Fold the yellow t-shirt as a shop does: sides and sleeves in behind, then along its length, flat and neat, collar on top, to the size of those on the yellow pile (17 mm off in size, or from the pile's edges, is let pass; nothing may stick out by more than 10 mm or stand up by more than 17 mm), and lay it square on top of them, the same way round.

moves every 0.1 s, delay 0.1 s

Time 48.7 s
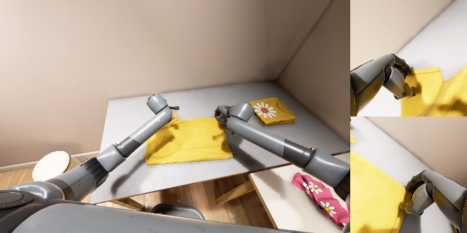C551 R561653366500600502493498600040t517518623i526575625m506575624r485575621e611587265 L482654377500600501507501400042t517483623i526424625m506424625r485424621e430614280

R500506500 L500505500
L500503500
L500503500t500499500
hold
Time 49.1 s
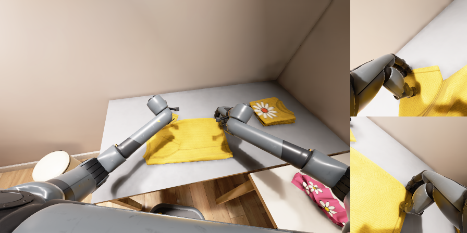C551 R562654366500600502493498600040t517519623i526575625m506575624r485575621e611588265 L482655378500600502507502400042t517483623i526424624m506424624r485424621e431615280

hold
R500502499t500502500i500498500r500495500 L500503499r500504500
R500502498t501507499i500496499m500498499r501494500 L500503498t500494500i500503500m500502500r501506500
R500501498t501511498i499493499m500497499 L500503497t501489499i500506500m500503500
R500501498t501513498i499493499m500496499r500497500 L500503497t501487498i499507499m500504499
R501501498i500494499m500496500r500498500 L500503497t501489498i499507499m500505499r500503500
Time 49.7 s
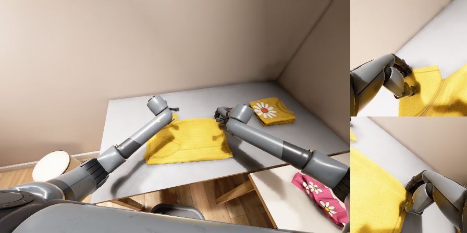C551 R561654365500600501493499600032t517524623i526571624m506573624r485570621e611588265 L482655377500600502507502400036t517479623i526427625m506426624r485429621e431615279

R501501498t500507499i500495499m500496500r500497500 L500502497t500492498i500506499m500505499r500504500
R500500498t500505499i500496499m500496500r500496500 L500502497t500495499i500505499m500504500r500504500
R500500497i500496500m500496500r500496500 L499502497t500496500i500504500m500504500r500504500
R500500497t500504500r500497500 L499501497t500496500i500503500m500503500
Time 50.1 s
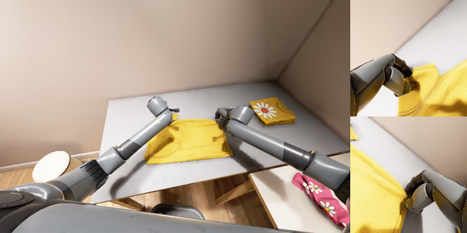C551 R562655364500600502493498600016t517534621i525565623m506569624r486567621e612588264 L482655376500600502507502400018t518467621i525434623m506431623r486433621e430615278

R500500498i500497500m500497500r500497500 L500501497i500503500m500503500r500503500
R500500498t500503500i500497500m500497500r500497500 L500502497t500496499i500504499m500503500r500503500e496500500
R500501497t500504499i500496499m500497500r500497500e502497499 L500502497m500503500r500503500
R500501497i500496499m500497500r500497500 L500501497t500497499i500503500m500503500r500503500
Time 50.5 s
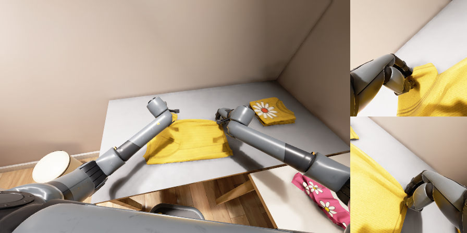C551 R562654363500600502493498600009t517538621i525562623m506565624r486563621e612588263 L482655375500600502507502400010t518463621i525438623m506435623r486437621e429615278

R500500497t500503499i500496499m500497499r500497500 L500501497
R500500497t500503500m500498500 L500501497t500498500i500502500m500502500r500502500
R500500498m500498500r500498500 L499501497t500498500i500502500r500502500
R500500498 L499501497t500498500i500502500
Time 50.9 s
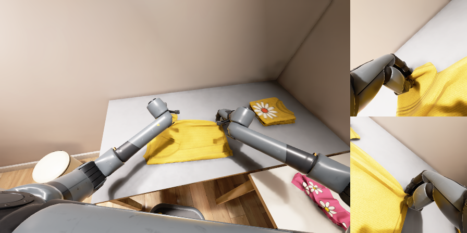C551 R562655361500600502493498600004t517540621i525559623m506562623r486559621e613588262 L482655373500600502507502400005t518461620i525441623m506438623r486440621e429616277

Rt501504499i500496500m500498500r500498500 Lt500497500i500503500m500502500r500502500
Rm500498500 L500501498
Rm500497499r500498500 Lt500497499i500503499m500502500r500502500
Rt500505499i500495499r500498500 Lt501496499i500504499m500502500r500502500
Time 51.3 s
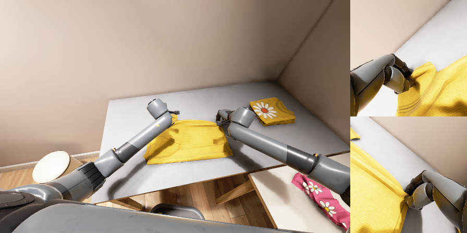C551 R562655361500600502493498600002t518541621i525558624m506560624r487557621e613588262 L482655373500600502507502400002t517460621i525442623m506440623r486442621e429616276

Rm500497499 L499502500m500502500r500502500
hold
Rt501506498i500495498m500497500r500498500 Lt501496499m500502500r500501500
Rt501507498i500494498 Lt501495499i500504499r500501500
hold
R501501500m500497499 Li500505499m500502500r500501500
R501502500r500499500 Lt501494498r500502500
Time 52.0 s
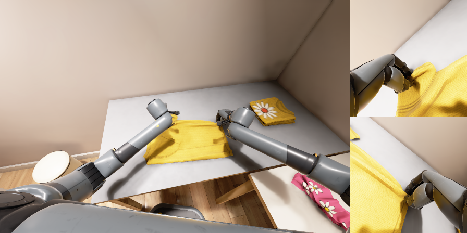C551 R562655361500600502493498600001t518541622i524558624m506558624r487554621e613588262 L482655372500600502507502400000t517459621i524442624m506442623r487445621e429616276

hold
Ri499493498m500497499 Li500506498m500502499
hold
Rt500507497
R500501500t500508497m500497499 L499500500
R500499501 L500496499
R500497501 L500492499
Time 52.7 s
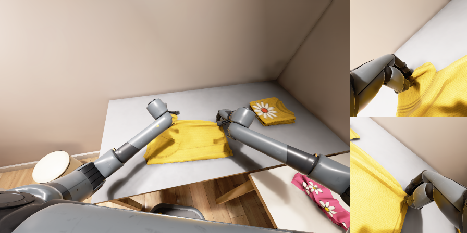C551 R562655361500600502493498600000t517541622i524557624m506558624r487553621e613588262 L482655372500600502507502400000t517459621i524443624m506443623r487446621e429616276

R500496501 L500488498
R500495500 L500486497
R499495500 L500486496
R499495499 L500485495
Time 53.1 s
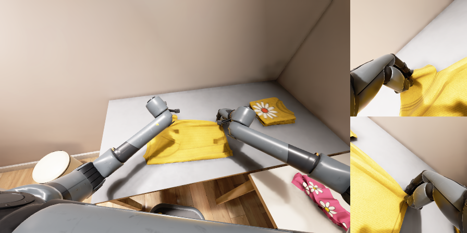C551 R562653361500600502493498600000t517540622i524557624m506557624r487553621e613587262 L482651371500600502507502400000t517459621i524443624m506443623r487446621e428616276

R500495499501500500500 L501484493501500500500
R501494499502500500500 L501481489502500500500
R500494498503500500500 L501479486503500501500
R500494497503500500500 L501479485503500501500
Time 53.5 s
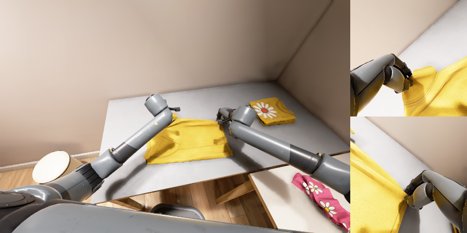C551 R562651361500600503493497600000t517540622i524557624m506557624r487553621e614586261 L482644368500600503507503400000t517459621i524443624m506443623r487446621e427616275

R500495497503500500500 L501482484503500500500
R500496497503500500500 L501484483503500500500
R500497496503500500500 L501487482503500501500
R500497496504500500500 L501489482503501501500
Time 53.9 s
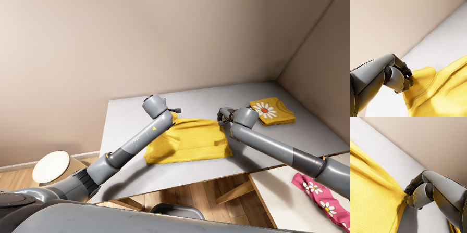C551 R562649360500600507493493600000t517541622i524557624m506558624r487553621e615586258 L483635362500600508507508401000t517459621i524443624m506443623r487446621e425617271

R500498496504500501500 L501490482503501500500
R500498496504500501500 L502492481503500500500e493502490
R501498496503500500500 L502495480503500500500
R501499495504500500500 L501498480503500500500
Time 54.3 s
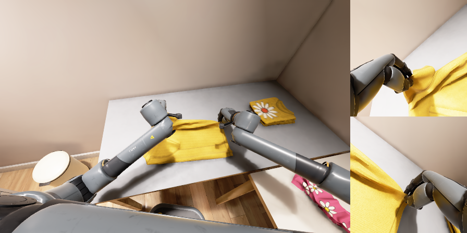C551 R562648358499599513494487599000t517541622i524557624m506558624r487553621e616587255 L484631354500599514506514401000t517459621i524443624m506443623r487446621e423618266

R500500495504500500500 L501502480504500501500
R500502495504500500500 L501506480504500501500
R500502496505500500500 L501509479504500500500
R500503496505500501500 L501512480504500500500
